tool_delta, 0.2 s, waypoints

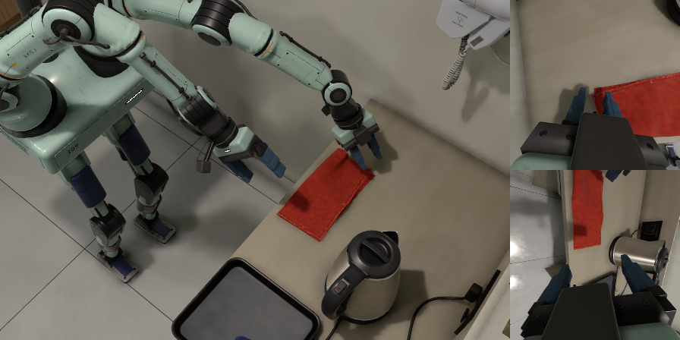R 21 1114 715, 62 74 -26, 68 -67 -28, 94. L 283 1201 812, 45 85 -28, -83 28 -48, 34. Camera 2010, 0 84 54, 100 0 0

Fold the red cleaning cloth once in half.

R500500500500500500501 L499499509498497474500
